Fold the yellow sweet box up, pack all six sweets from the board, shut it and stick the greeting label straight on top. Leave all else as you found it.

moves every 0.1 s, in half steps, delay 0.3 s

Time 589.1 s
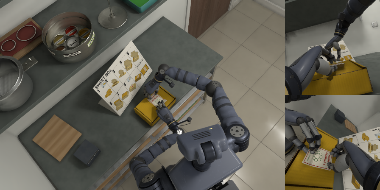C563 R489871432500600500418500443027t515526624i521568625m504568625r487568621l473570609e576820412 L504871417475548584551580470012t515468624i524441625m506441625r490460566l479461560e465863319

R498510500
R498508500 Lt499500500
R500510498t500504500i500499500m500499500
R500512500t501512497i500495499m500497499
Rt502519495i500492498m500496499
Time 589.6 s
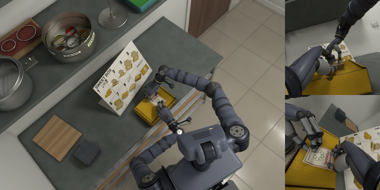C563 R489874432500600500418500443027t515525624i521567625m504567625r487568621l473570609e576821412 L504871416475548584551581470012t515468624i524441625m506441625r490460566l479461560e465863319

Rm500496499
Rt499491502i500504501m500502501
Rt498485504i500506502m500504501
Ri500508503m500505502 Lt499499500
R502504500t499492502i500508502
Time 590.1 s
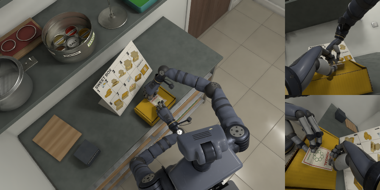C563 R488874432499600500418500443006t517542620i521562623m504563624r487568621l473570609e575821411 L504870416475548584551581470012t515468625i524441625m506441625r490460566l479461560e465863319

R502500498t500493502i500508502m500503501
R503496497t500495502i500507502
R508492493t500496501m500501500
R515490487t500501500i500498500m500499500
R520494482i500496499m500498500 Lt500501500
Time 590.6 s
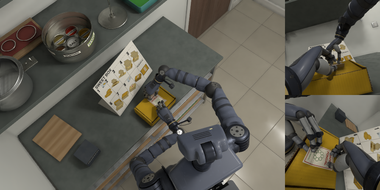C563 R489874432500600500418500443030t515525625i521571626m504569626r487568621l473570609e576821412 L504871417475548584551580470011t515467625i524441625m506441625r490460566l479461560e465864319

R523500478i500496499
R521504480i500498499
R515508485
R510510490
R505510495
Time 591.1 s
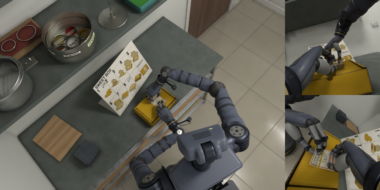C563 R494873428500600500418500443028t515525625i521568626m504567626r487568621l473570609e584822412 L504871417475548584551580470012t515468624i524441625m506441625r490460566l479461560e465863319

R500510498
R500510500 Lt501500500
R502512500t500501499
Rm500501500
Rt500502499
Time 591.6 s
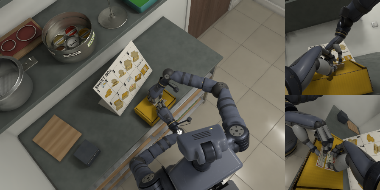C563 R495874426500600500418500443027t515525625i521567625m504567625r487568621l473570609e585823412 L504871416475548584551581470013t515469625i524441625m506441625r490460566l479461560e465863319

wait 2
Rt500502500 L500502502495500495500
L500504502492500490500
L500504502490500490500
Rm501502501 L500504502490500490500
L500504502490500490500t500497500
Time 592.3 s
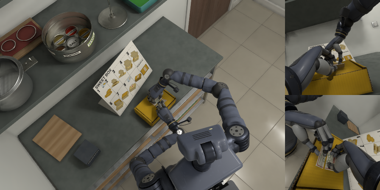C563 R495874426499600500418500443026t515526624i521567625m504567625r487568621l473570609e586823412 L504871416476551583554578468012t515468624i524441625m506441625r490460566l479461560e465864319

Rt500502501 L500504502490500490500
L500502500491500492500
Rm500502501 L500500500493500492500
R500512500 L502502498495500495500
Rt500500499m499501501 L502500498497500497500
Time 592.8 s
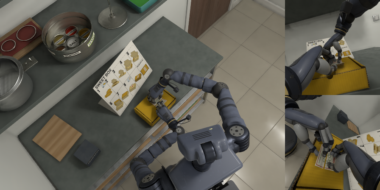C563 R496874426499600500418500443026t515527625i521568625m505567625r487568621l473570609e586823412 L504872416481559578560570462010t515466624i524441625m506441625r490460566l479461560e465864318

hold
L500500502
Rt501500500
Rt500500501
hold
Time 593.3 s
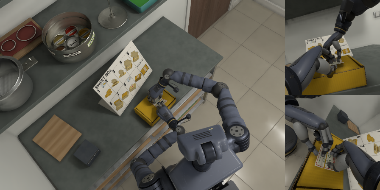C563 R495874426499600500418500443025t515527624i521567625m504567625r487568621l473570609e585823412 L505872416483562576562567459009t515465624i524441625m506441625r490460566l479461560e466864318

hold
Rt500499500 L497502503
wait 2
Rm500503501
Rt500499500
Rt500498500
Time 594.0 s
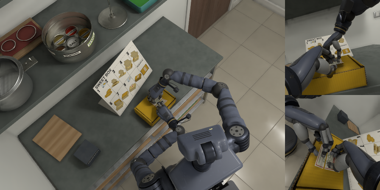C563 R495874426500600500418500443025t515527624i521567625m504567625r487568621l473570609e585823412 L505872416483562576562567459009t515465624i524441625m506441625r490460566l479461560e466864318

L500500500
L502500498
L505500497
L507500495
L507498495
Rm499504501 L508496493e501498504
Rm499504502 L505496495502500502500
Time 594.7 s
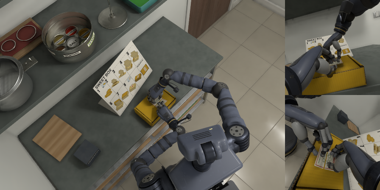C563 R495874426499600500418500443025t515527624i521567625m504567625r487568621l473570609e585823412 L506872415483562576562567459009t515465624i524441625m506441625r490460566l479461560e466865318

hold
hold
Rt500498501m500504502
hold
R502508502i501501501 L500498498
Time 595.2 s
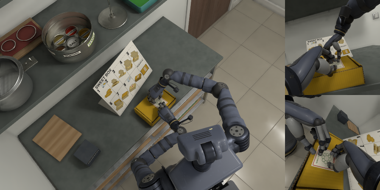C563 R495874426499600500418500443026t515527624i521567625m504567625r487568621l473570609e585823412 L507871414482561577561568460009t515465624i524441625m506441625r490460566l479461560e466865318

R502504502t500497500m500504502e502494502 L504494493
R502500500i500499500 L508488483
R502496498t500499500i499499500 L508484473
R503492495t500501500i499500499 L506482460
R508490491t500502500 L505480448
R513490486m500498499 L500482441e485504474
R521494480m500497498 L493486439
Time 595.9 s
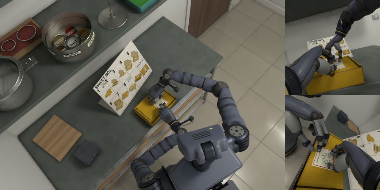C563 R496874426500600500418500443029t515525625i521567626m504571627r487568621l473570609e586822412 L508868408482562577561568460009t515465624i524441625m506441625r490460566l479461560e466866316

R523500476 L484490439
R525504477m500498499 L480494441
R521506480 L475496444e469500463
R513510486 L472498447
R508512491 L471498453
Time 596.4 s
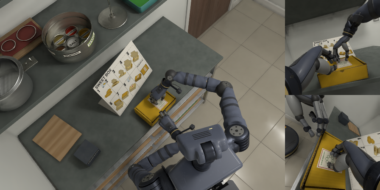C563 R501872421500600500418500443027t515526625i521568625m504568625r487568621l473570609e594822412 L506864394482562577561568460009t515465624i524441625m506441625r490460566l479461560e460867306

R505510497 L474500460
R502508498 L478500469
R500508500 L483500476e481494484
R500510500 L487500483
R500510500 L491502492
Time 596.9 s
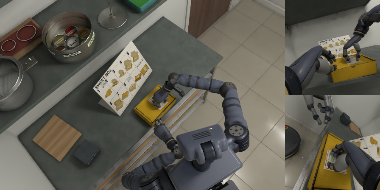C563 R503875419500600500418500443026t515526625i521568625m504567625r487568621l473570609e596823411 L499864381482562577561568460009t515465624i524441625m506441625r490460566l479461560e452866297

L497502497
hold
R502510500m500501501
hold
hold
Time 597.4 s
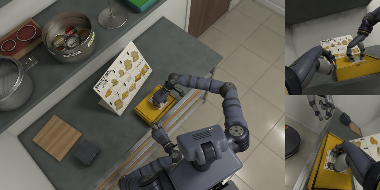C563 R503875418500600500418500443027t515526624i521568625m504567625r487568621l473570609e596823411 L497864377482561577561568460009t515465624i524441625m506441625r490460566l479461560e449866295

R500510502
R497510505
R492510509
R489510512 L498500502
R487510514t498501499m500502501
R487510514t497501499
R487510514
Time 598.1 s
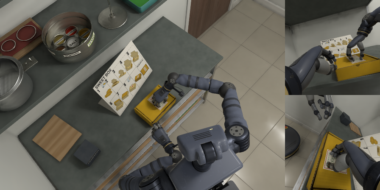C563 R502875420500600500418500443026t517526625i521568625m504566625r487568621l473570609e594824412 L497863377482561577561568460009t515465624i524441625m506441625r490460566l479461560e450866295

R487510514t497501500m500503502
R489510514m500504502
R489510514t498500501i501500501
R492510510m500505502
R492510509t498499501
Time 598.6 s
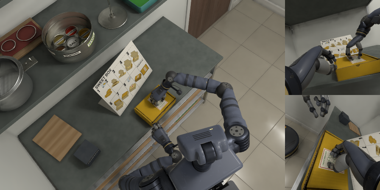C563 R499875422500600500418500443024t515528624i521567625m504565625r487568621l473570609e590824412 L497863377482561577561568460009t515465624i524441625m506441625r490460566l479461560e449866295

Rt497498500i500501500
Rm499505502
R499512504t497498500
Rt498498500i499501501
R499512504t498498500
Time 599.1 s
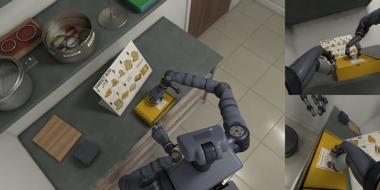C563 R498875424500600500418500443025t515527624i522567625m504567625r487568621l473570609e589823412 L497863377482561577561568460009t515465624i524441625m506441625r490460566l479461560e449866295

R494510507
R489510512t500499500
R484510517t502500500i499502500
R482508519t502501500
R479508522e471492500
R479508524
R479508524
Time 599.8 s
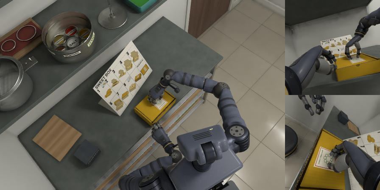C563 R496874426499600500418499443027t514526624i521567626m504568625r487568621l473570609e585823412 L497863377482561577561568460009t515465624i524441625m506441625r490460566l479461560e449866295

R479508522i501501499
R479508520
R482508517i501500500
R487506514
R492504510i500499500
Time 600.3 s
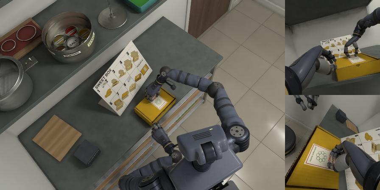C563 R490874431499600500418499443027t515526624i521568625m504568625r487568621l473570609e577821412 L497863377482561577561568460009t515465624i524441625m506441625r490460566l479461560e449866295

R494498507
R497490505500502500500
R503480505500504500500
R511470506502508500500m500498499
R520458512502514500500m500497498
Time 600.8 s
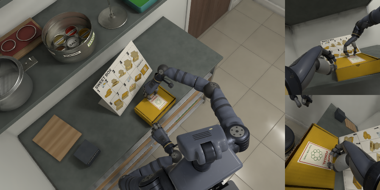C563 R488874434500600500418500443028t515526624i521567625m504570627r487568621l473570609e574821411 L497864378482562577561568460009t515465624i524441625m506441625r490460566l479461560e449866295

R529450516500518500500m500497498
R540454523498520500500e550474513
R548462526500522500500m500499500
R549466527500522500500
R548466525500520500500
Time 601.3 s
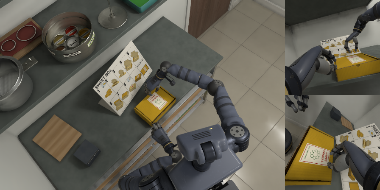C563 R493864437500600501412500453027t515526624i521567625m504568625r487568621l473570609e583816414 L497863378482562577561568460009t515465624i524441625m506441625r490460566l479461560e449866295

R539472520500518500500
R528480514498514500500
R515490507
R503496503
hold
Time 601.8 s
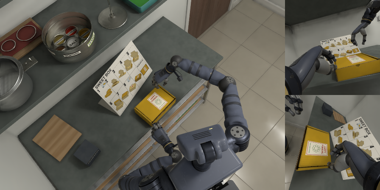C563 R505855443500600500404500471026t515526624i521567625m504567625r487568621l473570609e596812415 L497863378482562577561568460009t515465624i524441625m506441625r490460566l479461560e449866295

hold
R513500499500502500500t500495500i500505500m500505500r500505500l500505500 L509510508
R527498498500504500500t500487500i500513500m500513500r500512500l500513500 L518522520
R541494499500506500500t500479500i500520500m500518500r500520500l500517500 L528532533
R551492499500506500500t500476500i500523500m500520500r501519501l500518498 L534540542e536510530
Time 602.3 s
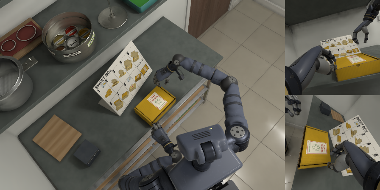C563 R506854444500600500404500472028t515525624i521569625m504569625r487569621l473571609e597812415 L497864378482562577561568460009t515465624i524441625m506441625r490460566l479461560e450866295

R556492498500506500500m500516500r500516500l500512498 L537546545
R556492496500508500500 L536546544
R558492496500508500500l500504498 L530542543
R558492496500508500500 L521538543
R556492496500506500500e553486483 L516536542e525498528
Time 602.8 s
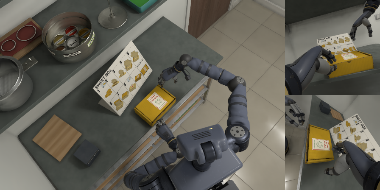C563 R518853443500600500403500477081t515499625i521595625m504594625r488594622l473594607e611812412 L505874388482561577561568460009t515465624i524441625m506441625r490460566l479461560e460869302

R556492496500506500500l500500501 L510532541
R557494494498506500500l500498501 L503524535
R557498490498506502500l499500500 L498516528
R556500487499506504500 L491508521
R556500487499506506500 L486502516
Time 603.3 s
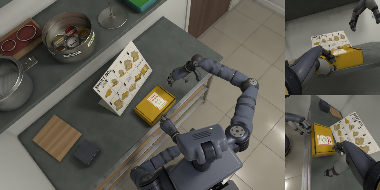C563 R534851442499600501401500484084t515497624i521596625m504596625r487596622l473597606e625809407 L510884399482561577561568460009t515465624i524441625m506441625r490460566l479461560e467869308

R556500487499506506500 L485500515
R556498487499506506500l500503499 L485500515
R556500487499504504500 L484500517
R553502489499504504500 L485500515
R544502493499504504500 L487500512
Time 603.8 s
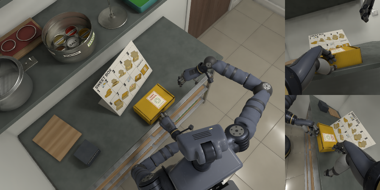C563 R549850438495600500401495490084t515497624i521596625m504596625r487596622l473594607e640807397 L507885405482562577561568460009t515465624i524441625m506441625r490460566l479461560e466868310

R532500495499504504500 L490500508m500499501
R517500496 L495500505e496496507
Lm500498501
hold
hold
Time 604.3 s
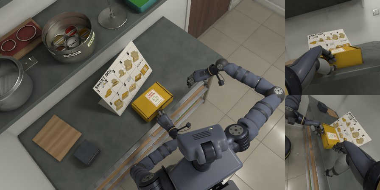C563 R560850436491600500401491494084t515497624i521596625m504596625r487596622l473597606e649803390 L504885408482561577561568460009t515465624i524441625m506442625r490460566l479461560e465867311

Lm501498500
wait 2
L500498500
hold
L500500500m500499501
hold
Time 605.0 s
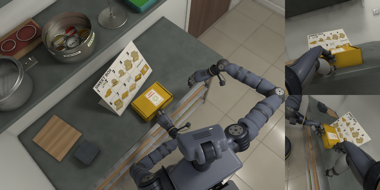C563 R561851436491600500401491493084t515497624i521596625m504596625r487596622l473597606e649803390 L504885408482562577561568460010t515465625i524441625m507441625r490460566l479461560e465867311

L500500498m499499501
L506498491
L510494484m499500500
L512484472m500501499
L512474462
L511466457e491502486
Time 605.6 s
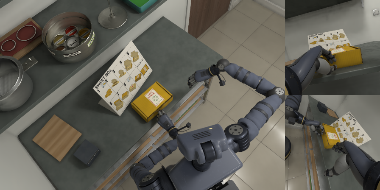C563 R560851436491600500401491493084t515497624i521596625m504596625r487596622l473597606e649803390 L505885406482562577561568460010t515465625i524441625m506440626r490460566l479461560e465868311

L507464459
L502478474
hold
hold
hold
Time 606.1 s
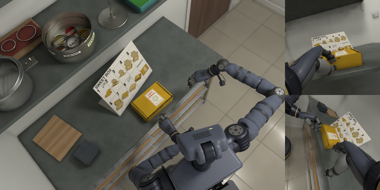C563 R560850436491600500401491493084t515497624i521596625m504596625r487596622l473597606e649803390 L507877396482562577561568460009t515465625i524441625m506441625r490460566l479461560e463868307

L496492489t500504500i500495500m500496500
L489482475t500513500i500487500m500487500
L480474459t500520500i500480500m500480500
L476468448t500525500i500476500m500476500
L473466443t500520500i500481500m500481500e465494470
L473466445
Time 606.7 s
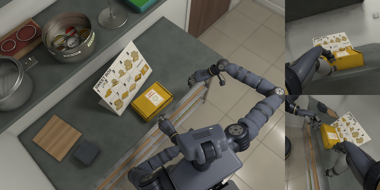C563 R561851436491600500401491493084t515497624i521596625m504596625r487596622l473597606e649803390 L506875393482562577561568460026t515473625i524432625m506432625r490460566l479461560e460868303

L475466446
L477466446
L481472455e484496462
L484480468e496502460
L491490484
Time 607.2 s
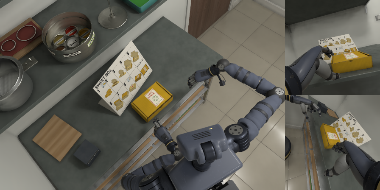C563 R560851436491600500401491493084t515497624i521596625m504596625r487596622l473597606e649803390 L499865378483562577561568459072t515497625i524410625m506410625r490460566l479461560e451867294

hold
hold
hold
L500498500
hold
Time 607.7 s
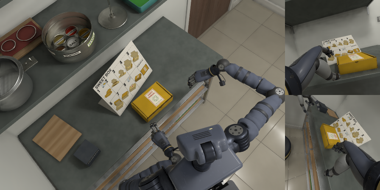C563 R561851436491600500401491493084t515497624i521596625m504596625r487596622l473597606e649803390 L496862372482562577561568460073t515497625i524410625m506410625r490460566l479461560e450867289

hold
hold
hold
hold
hold
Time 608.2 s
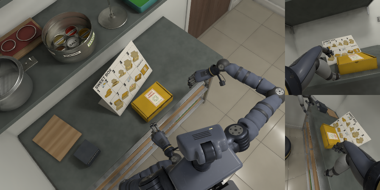C563 R560851436491600500401491493084t515497624i521596625m504596625r487596622l473597606e649803390 L496862372482562577561568460073t515497625i524410625m506410625r490460566l479461560e450867289

hold
hold
hold
hold
hold
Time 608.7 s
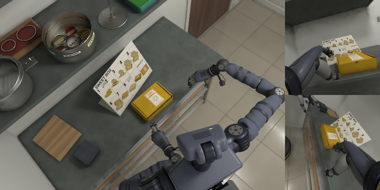C563 R560851436491600500401491493084t515497624i521596625m504596625r487596622l473597606e649803390 L496862372482562577561568460073t515497625i524410625m506410625r490460566l479461560e450867289

done
